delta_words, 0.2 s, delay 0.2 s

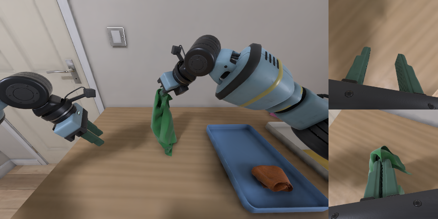R -2 174 406, -44 69 57, 79 0 61, 2. L -226 282 270, 35 92 20, 50 0 -87, 40. Base. Head 0 32. Camera 1175, 0 53 85, 100 0 0

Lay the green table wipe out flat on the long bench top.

R right 3 down 42 away 42 tipaway 1 cw 2 close 1 L right 2 down 5 near 2 tipnear 1 tipleft 2 B500500500
